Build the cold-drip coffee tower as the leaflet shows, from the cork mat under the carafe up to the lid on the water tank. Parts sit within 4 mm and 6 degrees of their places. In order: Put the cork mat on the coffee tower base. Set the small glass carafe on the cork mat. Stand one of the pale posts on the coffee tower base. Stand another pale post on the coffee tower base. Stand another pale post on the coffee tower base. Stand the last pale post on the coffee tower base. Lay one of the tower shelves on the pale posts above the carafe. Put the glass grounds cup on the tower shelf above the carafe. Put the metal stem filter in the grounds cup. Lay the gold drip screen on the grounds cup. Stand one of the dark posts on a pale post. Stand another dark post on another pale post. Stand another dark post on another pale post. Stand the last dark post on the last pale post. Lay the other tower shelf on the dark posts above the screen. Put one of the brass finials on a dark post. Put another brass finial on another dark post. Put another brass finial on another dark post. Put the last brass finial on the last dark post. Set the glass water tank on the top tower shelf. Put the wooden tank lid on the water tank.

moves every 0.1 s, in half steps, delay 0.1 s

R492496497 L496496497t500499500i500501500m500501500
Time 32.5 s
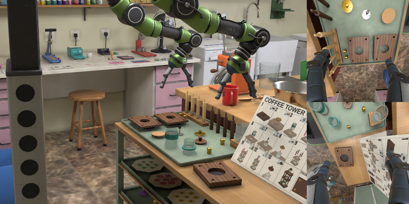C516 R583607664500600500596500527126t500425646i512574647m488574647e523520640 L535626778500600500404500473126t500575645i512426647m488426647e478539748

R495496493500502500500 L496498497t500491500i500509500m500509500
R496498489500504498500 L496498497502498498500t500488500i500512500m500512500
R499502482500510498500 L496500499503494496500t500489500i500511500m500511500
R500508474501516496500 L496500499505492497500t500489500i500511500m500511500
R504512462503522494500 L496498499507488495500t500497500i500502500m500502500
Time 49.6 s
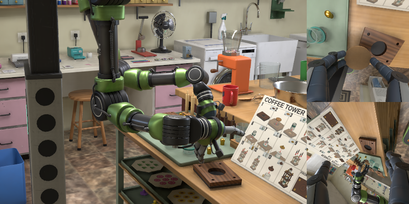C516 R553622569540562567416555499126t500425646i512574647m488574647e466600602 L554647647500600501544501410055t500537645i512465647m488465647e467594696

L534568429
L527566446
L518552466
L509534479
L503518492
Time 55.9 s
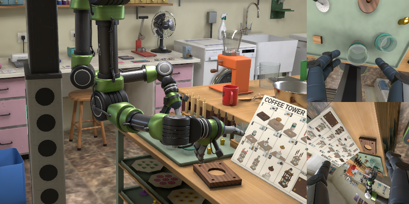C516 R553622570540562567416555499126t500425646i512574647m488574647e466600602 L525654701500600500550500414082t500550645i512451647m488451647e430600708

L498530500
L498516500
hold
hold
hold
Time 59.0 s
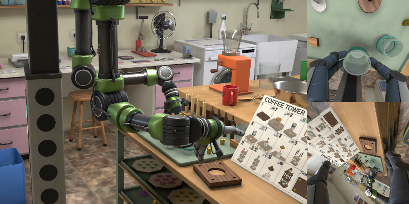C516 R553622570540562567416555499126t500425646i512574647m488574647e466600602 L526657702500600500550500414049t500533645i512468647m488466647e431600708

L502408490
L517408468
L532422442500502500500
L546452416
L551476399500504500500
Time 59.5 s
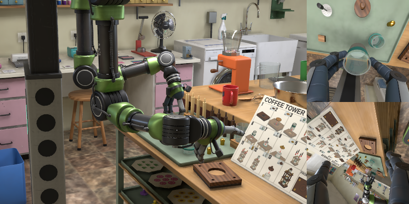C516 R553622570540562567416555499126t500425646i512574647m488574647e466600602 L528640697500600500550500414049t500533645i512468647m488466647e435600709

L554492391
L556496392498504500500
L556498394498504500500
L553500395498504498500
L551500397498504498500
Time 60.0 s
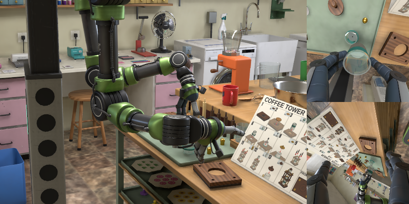C516 R553622570540562567416555499126t500425646i512574647m488574647e466600602 L540637674500600501548501412049t500533645i512468647m488466647e449599706

L549498399498504498500
L551494399
L551494399498504500500
L549494397
L547498398498504500500
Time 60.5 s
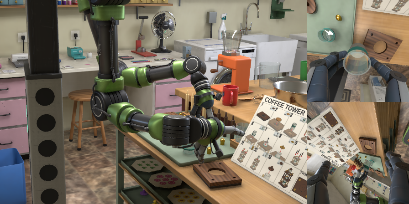C516 R553622570540562567416555499126t500425646i512574647m488574647e466600602 L552637652500600500545500411049t500533645i512468647m488466647e465595698

L541506407
L537516423498504498500
L527530446
L520540465
L511548482
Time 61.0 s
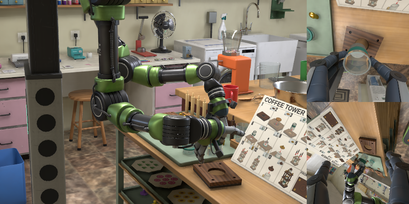C516 R553622569540562567416555499126t500425646i512574647m488574647e466600603 L562640632500600500543500410049t500533645i512468647m488466647e477588688

L508548491
L503544496
L498534500
L498520502
hold
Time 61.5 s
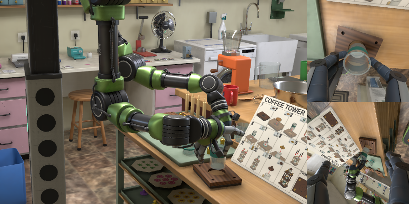C516 R553622570540562567416555499126t500425646i512574647m488574647e466600603 L564650629500600500543500410049t500533645i512468647m488466647e480586686

hold
hold
L498506502502500500500
L497512504
L499516504504500501500
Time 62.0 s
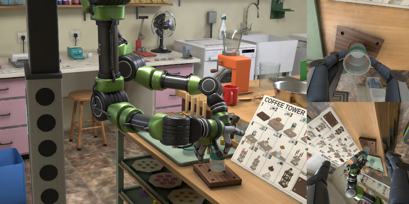C516 R553622570540562567416555499126t500425646i512574647m488574647e466600603 L564652630500600500543500410049t500533645i512468647m488466647e480586686

L499514504
L500514502
L496514499500500500500
L496514499
L496512501
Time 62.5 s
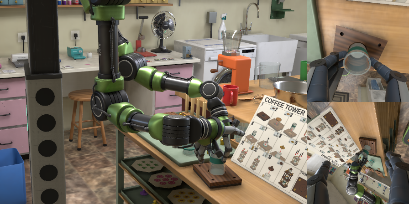C516 R553622569540562567416555499126t500425646i512574647m488574647e466600603 L564656630500600502543502410049t500533645i512468647m488466647e481585685

L498508502
hold
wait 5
L495506503t500493499i500506499m500508499
Lt500500499i500501500m500501500
Lt500501500i500499500m500499500
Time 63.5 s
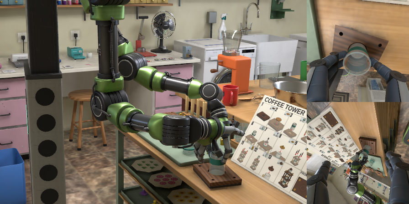C516 R553622570540562567416555499126t500425646i512574647m488574647e466600603 L564657630500600501543501410049t500533645i512468647m488466646e481585685

Lt500502500i500497500m500497500
Lt500503500i500496500m500496500
Lt500508500i500491500m500492500
R496498501 Lt500511500i500490500m500492500
Lt500508501
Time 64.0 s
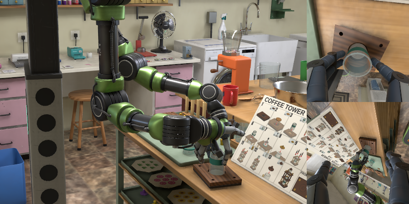C516 R553622569540562567416555499126t500425646i512574647m488574647e466600603 L563658630500600502543502410063t500540645i512461647m488459647e481585685

hold
hold
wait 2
L498492500
L498484500
L498472502
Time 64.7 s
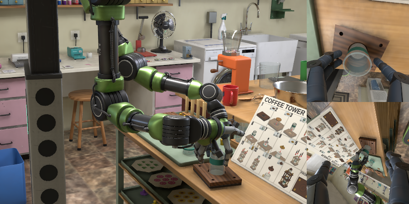C516 R553622569540562567416555499126t500425646i512574647m488574647e466600603 L563658630500600502543502410074t500546646i512455647m488455646e481585685

L498462502
L498454502
L500452500
L500460502
L500470502
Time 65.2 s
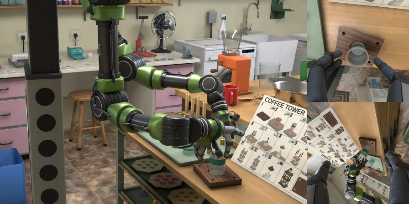C516 R553622569540562567416555499126t500425646i512574647m488574647e466600603 L564649630500600502543501410074t500546646i512455647m488455646e480586685

hold
L498492502
hold
hold
hold
L497490506t500492500i500509500m500509500
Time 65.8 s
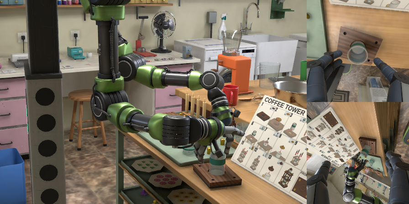C516 R553622569540562567416555499126t500425646i512574647m488574647e466600603 L564647630500600502543502410074t500546646i512455647m488455646e480586685

L498482514t500488500i500512500m500512500
L495464530t500488500i500512500m500512500
L493450545t500499500i500501500m500501500
L493444570t500495499i500504500m500504500
L495446590500496500500t500496500
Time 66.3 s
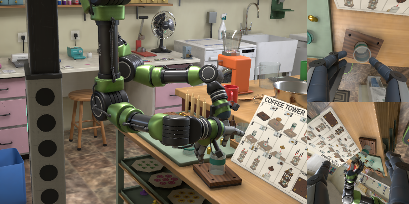C516 R553622569540562567416555499126t500425646i512574647m488574647e466600603 L563640635500600501543501410053t500536646i512466647m488466647e478587688

L497462605500488502500t500495500i500505500m500505500
L498476611500480500500t500497500
L497490617500478500500t500491498i500508499m500507499
L495496619500478500500t500497500i500502500m500502500
L494496623500478500500t500501500
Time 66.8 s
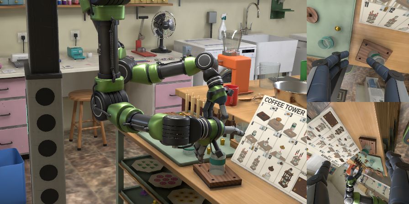C516 R553622569540562567416555499126t500425646i512574647m488574647e466600603 L563634658500600501553501415037t500527645i512473646m488473646e473592697

L494496625500478500500
L493496629502478500500m500499500
L491496628502478500500i500499500
L487498628502478500500
L484498623500478500500
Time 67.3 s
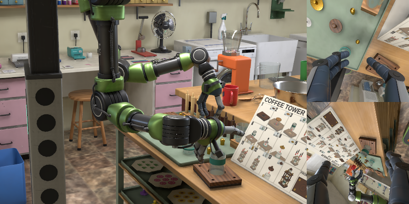C516 R553622569540562567416555499126t500425646i512574647m488574647e466600602 L562633686500600500566500425040t500529645i512472647m488472647e467595705

L484496623500478500500
L486492623500478500500
L492492626502480500500
L494496627502478500500
L496498623500478498500
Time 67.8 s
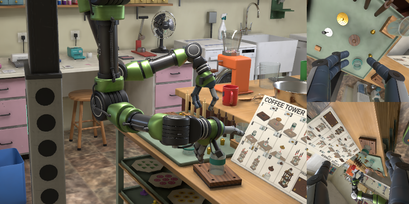C516 R553622569540562567416555499126t500425646i512574647m488574647e466600602 L560632713500600500577500437041t500529645i512472647m488472646e463596712

L499500621500476498500
L504498622500476500500
L512496626502476500500
L518498625502478500500
L521500621502480500500
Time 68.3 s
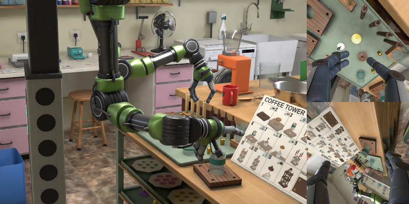C516 R553622570540562567416555499126t500425646i512574647m488574647e466600602 L561632740500600500587500451041t500529645i512472647m488472646e466595719

L524500617500480500500
L527498618500478498500
L528498614502478498500
L527500608502478498500
L522506591502480500500
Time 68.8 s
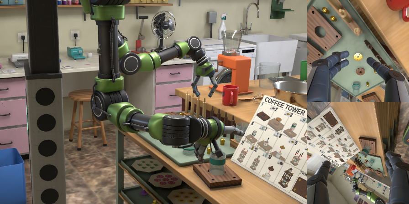C516 R553622570540562567416555499126t500425646i512574647m488574647e466600602 L567632765500600500594500466041t500529645i512472647m488472646e475589729

L516512574502484500500
L511524546
L506534525500496498500
L503544509500498498500
L502544502
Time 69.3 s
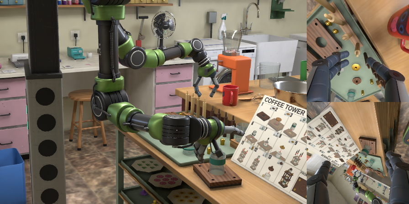C516 R553622570540562567416555499126t500425646i512574647m488574647e466600603 L570638778500600500597500475041t500529645i512472647m488472646e480584737

L500546498
L498546498
L496542497
L496532499
L496518499
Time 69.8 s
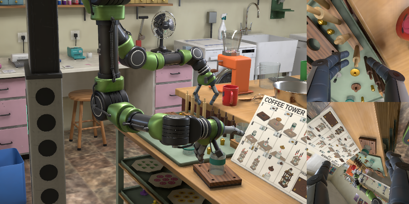C516 R553622570540562567416555499126t500425646i512574647m488574647e466600603 L571648778500600500597500475041t500529645i512472647m488472646e481584737

hold
hold
hold
Lt500496500i500505500m500505500
hold
Lt500496500i500505500m500505500
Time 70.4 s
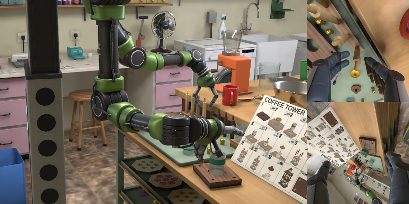C516 R553622570540562567416555499126t500425646i512574647m488574647e466600602 L570649778500600500597500475037t500527645i512474647m488474646e480584737

Lt500496500i500505500m500505500
Lt500496500i500505500m500505500
Lt500496500i500505500m500505500
Lt500496500i500505500m500505500
Lt500496500i500505500m500505500
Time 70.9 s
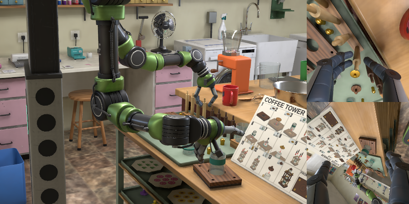C516 R553622570540562567416555499126t500425646i512574647m488574647e466600602 L570649778500600500597500475023t500521645i512481647m488481646e480584737

Lt500496500i500505500m500505500
Lt500496500i500505500m500505500
Lt500496500i500505500m500505500
Lt500496500i500505500m500505500
Lt500501500i500501500m500505500
Lt500494498i500506498m500505498
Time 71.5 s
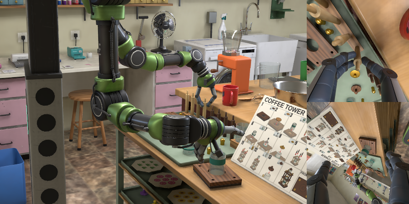C516 R553622570540562567416555499126t500425646i512574647m488574647e466600602 L570649778500600500597500475011t500516645i512488647m488488647e480584737

Lt500485494i500511495m500510495
Lt500484493i500511495
Lt500487494
Lt500486494i500512495m500511496
Lm500511495
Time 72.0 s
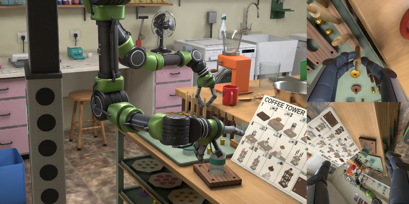C516 R553622570540562567416555499126t500425646i512574647m488574647e466600602 L570649778500600500597500475007t500514644i512489646m488490646e480584737

Li500513495
Lt500486494m500512495
Lt500485494i500513494
Li500514494
Lt500484493m500513495
hold
Lm500513494
Li500515494
Lt500483492i500515493
L500496498
Lt500482492i500515493m500514494
Lt500482491i500516493m500515493
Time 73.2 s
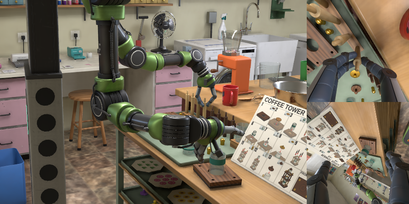C516 R553622570540562567416555499126t500425646i512574647m488574647e466600602 L571649778500600500597500475006t500514644i512490646m488491646e481584737

L498490500t500481491
L498484500
L498476498
L498474498
L500468498
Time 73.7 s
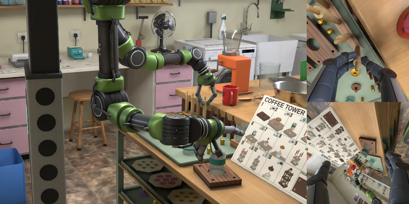C516 R553622570540562567416555499126t500425646i512574647m488574647e466600602 L571646778500600500597500475006t500513644i512490646m488491646e480584737

L498464498
L493452491500502500500
L483444477500506500500
L471438453500512500500
L461440427500518500500
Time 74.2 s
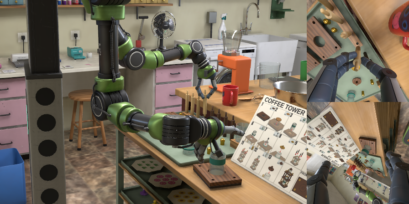C516 R553622570540562567416555499126t500425646i512574647m488574647e466600602 L570638776501600500596500474006t500513644i512490646m488491646e479585735

L460442408500520502500
L462446397500522502500
L467450391500520502500
L472460388498520500500
L484470386498522500500
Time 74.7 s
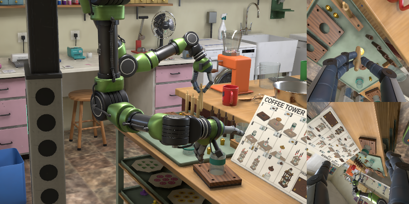C516 R553622570540562567416555499126t500425646i512574647m488574647e466600602 L562625755501600501591500459006t500513644i512490646m488491646e471591726

L497482384498524502500
L507490382500524502500
L515498381500522502500
L516500379498520500500
L512500376498518500500
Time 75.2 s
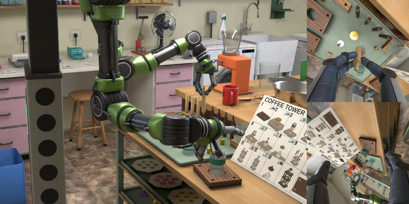C516 R553622570540562567416555499126t500425646i512574647m488574647e466600602 L562622729500600501583501444006t500513644i512490646m488491646e469594718

L510500376498518500500
L512498376498518500500
L514496377498518500500
L518494377498518500500
L522494378498518500500
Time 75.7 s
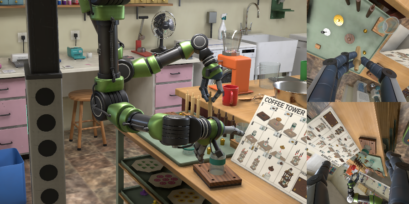C516 R553622570540562567416555499126t500425646i512574647m488574647e466600602 L566622702500600500574500433006t500513644i512490646m488491646e470593711

L526496379500518500500
L523496380500518498500
L517496383498518498500
L515498383498520498500
L515500383498520500500
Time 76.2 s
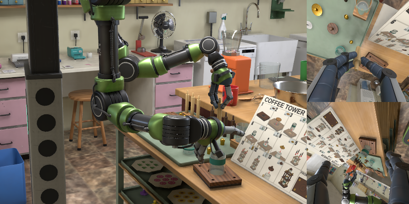C516 R553622569540562567416555499126t500425646i512574647m488574647e466600602 L571622676500600501565500424006t500513644i512490646m488491646e477590703

L515498381498520500500
L514498379498518500500
L513498381498518500500
L513500385500518500500
L513502385500520498500
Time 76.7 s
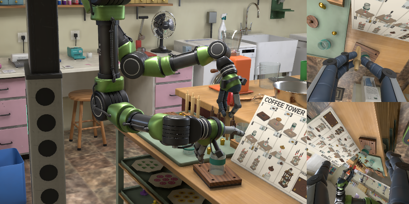C516 R553622569540562567416555499126t500425646i512574647m488574647e466600603 L575622649500600500553500415006t500513644i512490646m488491646e485585693

L512508387498520498500
L508524390498516498500t500483492i500517492
L504542401
L499558419
L495564441
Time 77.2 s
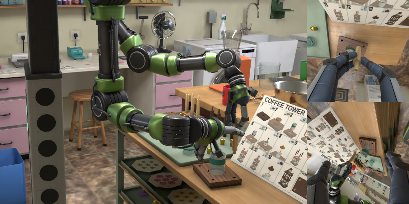C516 R553622569540562567416555499126t500425646i512574647m488574647e466600603 L577627625500600501543501410006t500513644i512490646m488491646e492576681

L494562463
L493556479
L496542489
L499530496
L498518502
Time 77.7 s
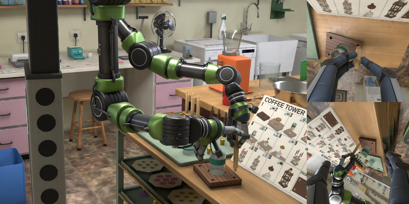C516 R553622569540562567416555499126t500425646i512574647m488574647e466600603 L577640618500600500543500410006t500513644i512490646m488491646e494572676

hold
hold
hold
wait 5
L498502502
L500504500502500502500
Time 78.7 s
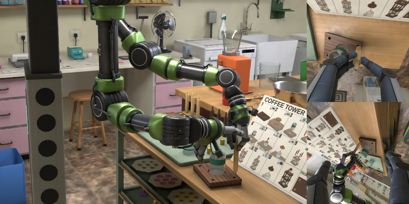C516 R553622569540562567416555499126t500425646i512574647m488574647e466600603 L577641618501600500543500410006t500513644i512490646m488491646e495572676

L502508498504500503500
L502508498506500503500
L500508498506500503500
L498508500
L498504500502500500500
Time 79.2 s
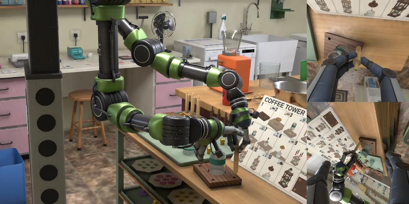C516 R553622569540562567416555499126t500425646i512574647m488574647e466600603 L577644617498600503543503410006t500513644i512490646m488491646e497568674

hold
hold
hold
L496500501
L496502501
L494504501
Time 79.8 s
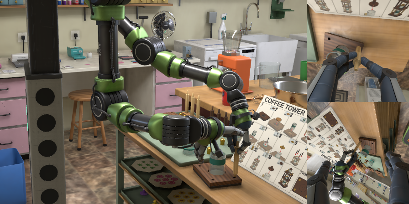C516 R553622569540562567416555499126t500425646i512574647m488574647e466600603 L578645617498600504543504410006t500513644i512490646m488491646e498567673

L496504501
L496506501
L496506501
L496504501
hold
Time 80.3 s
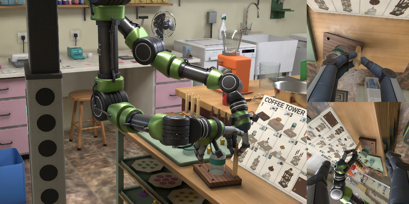C516 R553622569540562567416555499126t500425646i512574647m488574647e466600603 L577646617498600504543504410006t500513644i512490646m488491646e498567673

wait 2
L497502504
L497508504
L497510504
L498510502
L500510502
